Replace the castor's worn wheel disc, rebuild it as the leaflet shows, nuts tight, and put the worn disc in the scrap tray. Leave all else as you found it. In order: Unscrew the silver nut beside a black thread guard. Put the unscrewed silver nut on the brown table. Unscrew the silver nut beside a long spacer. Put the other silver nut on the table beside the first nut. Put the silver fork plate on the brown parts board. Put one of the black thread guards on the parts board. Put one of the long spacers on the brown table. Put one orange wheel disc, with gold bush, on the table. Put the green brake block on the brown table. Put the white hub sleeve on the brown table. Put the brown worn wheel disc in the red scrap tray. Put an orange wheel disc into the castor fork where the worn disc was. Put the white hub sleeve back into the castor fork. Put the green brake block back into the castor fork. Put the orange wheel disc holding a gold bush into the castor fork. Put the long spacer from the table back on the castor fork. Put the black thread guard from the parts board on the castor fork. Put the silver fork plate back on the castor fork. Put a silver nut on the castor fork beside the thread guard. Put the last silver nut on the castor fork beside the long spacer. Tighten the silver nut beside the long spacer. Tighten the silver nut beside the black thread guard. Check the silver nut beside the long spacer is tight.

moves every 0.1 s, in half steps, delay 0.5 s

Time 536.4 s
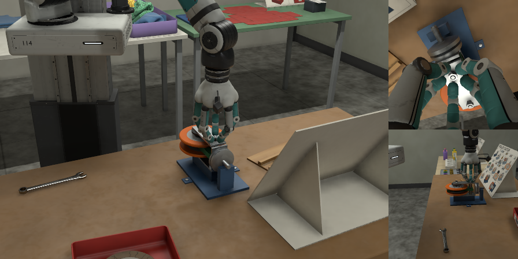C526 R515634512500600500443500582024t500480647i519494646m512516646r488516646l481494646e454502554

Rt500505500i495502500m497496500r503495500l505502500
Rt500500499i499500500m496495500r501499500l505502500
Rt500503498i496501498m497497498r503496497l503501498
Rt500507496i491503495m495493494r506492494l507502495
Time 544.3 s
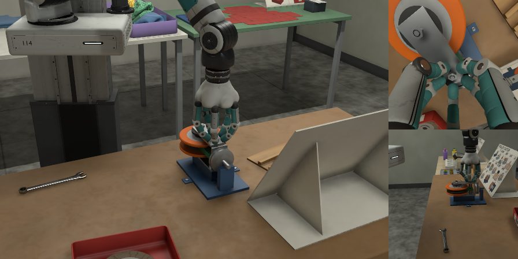C526 R516635512500600500564500423025t500479647i520494647m512516647r488517647l481494647e454502554

R497498504500392502500
R498498502500392502500
R500498502500392500500
R500498502500392500500
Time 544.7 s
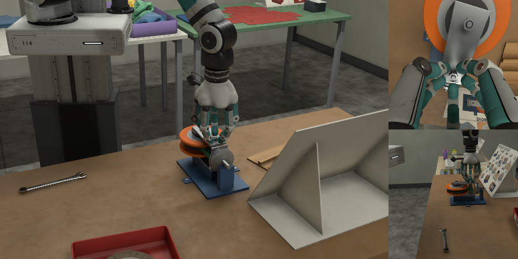C526 R515634512501600500600499492025t500479647i520494647m512516647r488517647l481494647e454501554

R498496502500392500500
R497496504500394500500
R497498504500394500500
R498498502498392500500
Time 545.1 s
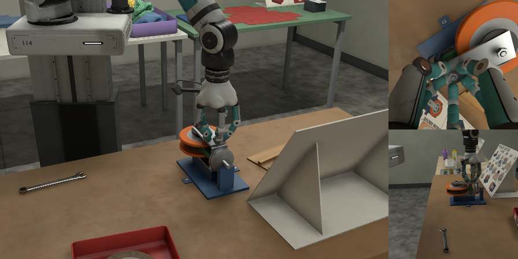C526 R515634512500600500575500566025t500479647i520494647m512516647r488517647l481494647e454502554

R498498502498396498500
R498498502500416500500
R498498502500442500500
R500498502500470500500
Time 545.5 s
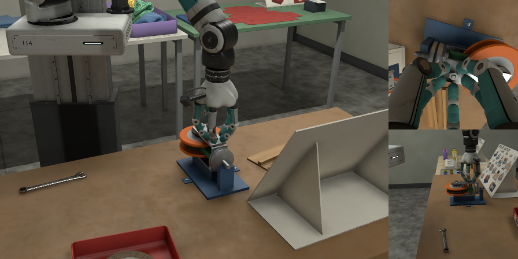C526 R515634512500600500506500600025t500479647i520494647m512516647r488517647l481494647e454502554

hold
hold
Rt500501500i499500500m499499500l501501500
Rt500505500i495501500m497497500r502497500l505502500
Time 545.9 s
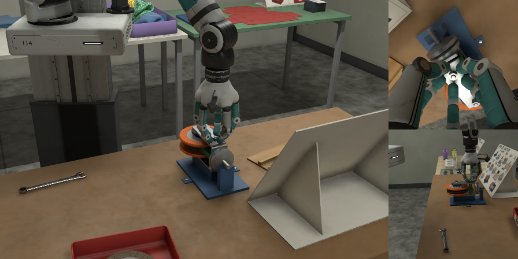C526 R516634512500600500446500584025t500479647i520494647m512516647r488517647l481494647e454502554

Rt500506500i494501500m496496500r503496500l506502500
Rt500506499i494502499m496495499r503496500l506502499
Rt500506499i494502499m497495499r503496500l506502499
Rt500505500i494502500m497495500r503496500l506502500
Rt500501500i499500500m500500499r503496500l501500500
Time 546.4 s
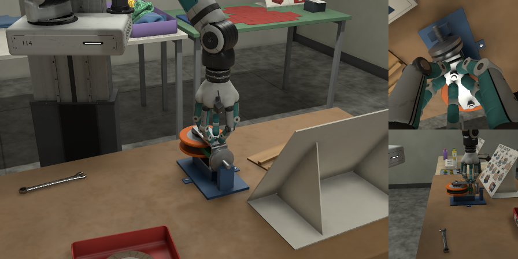C526 R516634512500600500443500582024t500480647i519494647m512516647r488517647l482494647e454502554

R498498502500514500500t500501500i497501499m499498499r501498500l503501499
R498502502500534500500t500505497i493502495m496494496r504495496l507502495
R498502502500562500500t500507496i489504494m494491495r505493494l511503494
R498502502500590500500i491503495m494493496r504494496l509502495
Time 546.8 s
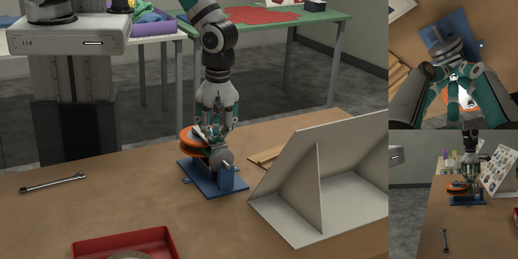C526 R516634512500600500443500582012t500487647i513496647m509512647r491512647l488496647e454502554

R498500502500604500500i491504495m493493495r504493496l509502495
R498500502500608498500t500506497i490505495m492492495l510502495
R498500502500608498500i490505494m492492494r505492495l511502494
R497502504500608500500
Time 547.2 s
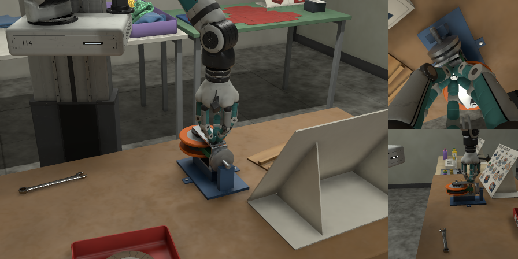C526 R516634512500600500458500591010t500488647i512496647m509511647r493511647l489497647e454502554

R499502504500608500500
R499502504500608500500i491506494
R499502504500610500500
R500502502500610500500
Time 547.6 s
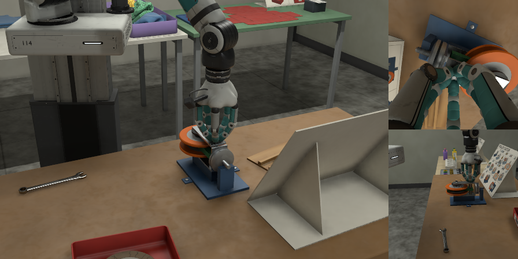C526 R515634512500600500532500595009t500489646i511495647m509511647r493511646l489497647e454502554

R500502502500608500500
R499502504500608498500
R499502504500608498500
R499502504500608500500
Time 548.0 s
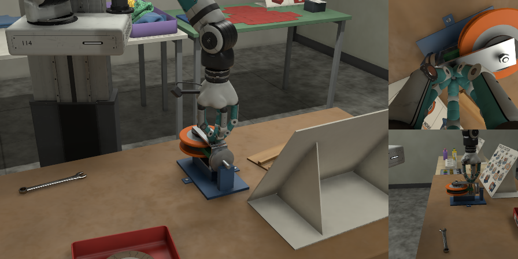C526 R515634512500600500590500544009t500488647i511495647m508510647r493510646l489496647e454502554

R500502502500608500500
R500500502500608498500
R500500502500610498500
R500500500500610500500t500507496m493493496r505493496l511502494
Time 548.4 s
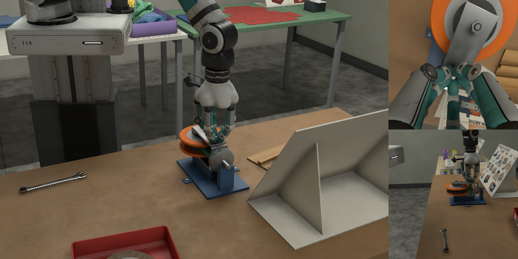C526 R515635512500600500594500466009t500488647i511495647m508510646r492510646l489496647e454502554

R500500500500608500500
R500502502500608498500
R500502502498608498500
R498502502500608500500
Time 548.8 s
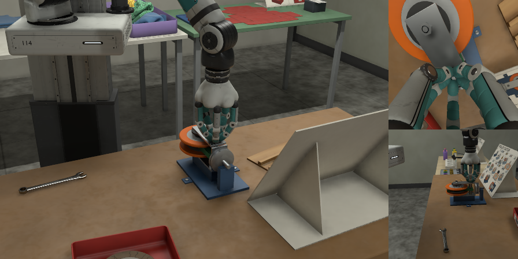C526 R515634512500600500541500409009t500488647i511496647m508510646r492510646l489496647e454502554

R498502502500608500500
R498502500500610500500i492505496m493492494r506492495
R498502502500610500500
R498502502500608498500
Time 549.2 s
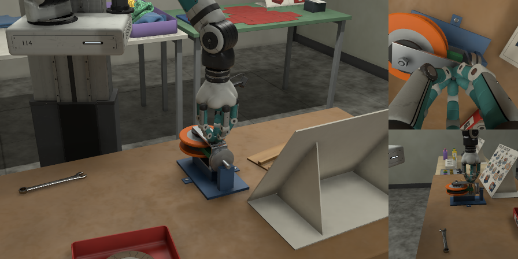C526 R515635512500600500463500407009t500489646i511496646m507511647r492510647l489496647e454502554

R498502502500594498500
R498502502500572500500
R498502502500546500500
hold
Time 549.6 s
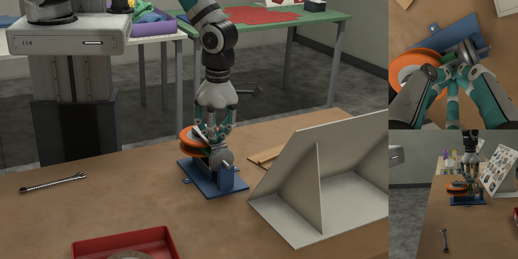C526 R516634512500600500407500462009t500489646i511496647m507511647r492510647l489496647e454502554

hold
R498498502
hold
Rt500505498i494504496m494494495r505494495l509503495
